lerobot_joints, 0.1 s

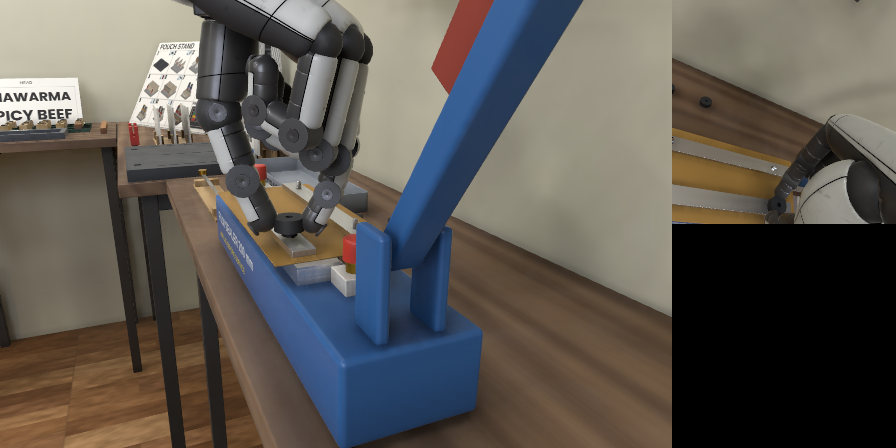R joints 22 -16 111 -16 56 -14, 516 -165 102, -1 -1 -100, 92 -38 -1, 6, tips 21 48 176, 22 86 179, 10 64 89, -14 61 80, -31 60 72. Torso joints 203. Base. Camera 411 -507 205, 37 88 -31, 92 -39 0
{"j1.pos": 21.9, "j2.pos": -15.9, "j3.pos": 111.1, "j4.pos": -16.2, "j5.pos": 56.4, "j6.pos": -14.0, "grip.pos": 4, "thumb_x.pos": 21.2, "thumb_y.pos": 48.1, "thumb_z.pos": 176.3, "index_x.pos": 22.2, "index_y.pos": 85.9, "index_z.pos": 178.7, "middle_x.pos": 9.7, "middle_y.pos": 64.3, "middle_z.pos": 89.0, "ring_x.pos": -14.4, "ring_y.pos": 60.5, "ring_z.pos": 79.5, "little_x.pos": -31.0, "little_y.pos": 59.7, "little_z.pos": 72.2, "t1.pos": 202.8, "forward.pos": 0.0, "left.pos": 0.0, "turn_left.pos": 0.0}

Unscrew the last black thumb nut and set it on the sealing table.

{"j1.pos": 27.3, "j2.pos": -14.6, "j3.pos": 110.3, "j4.pos": -1.1, "j5.pos": 58.2, "j6.pos": -40.2, "grip.pos": 0, "thumb_x.pos": 22.3, "thumb_y.pos": 55.6, "thumb_z.pos": 174.4, "index_x.pos": 24.0, "index_y.pos": 73.6, "index_z.pos": 175.2, "middle_x.pos": 9.7, "middle_y.pos": 64.4, "middle_z.pos": 88.6, "ring_x.pos": -14.8, "ring_y.pos": 61.0, "ring_z.pos": 78.9, "little_x.pos": -30.4, "little_y.pos": 59.7, "little_z.pos": 72.1, "t1.pos": 202.7, "forward.pos": -0.2, "left.pos": 0.0, "turn_left.pos": 0.0}
